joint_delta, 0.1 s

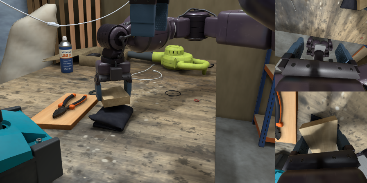R joints 119 60 -74 91 -91 87 -67, 792 -134 72, 0 1 -100, -81 -58 0, 78. L joints 148 65 -75 113 -66 97 -97, 632 71 300, 0 0 -100, 0 -100 0, 94. Torso joints 54. Camera 521 518 344, 27 -90 -35, -96 -29 2

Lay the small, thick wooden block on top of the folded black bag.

R505466501477494504656490
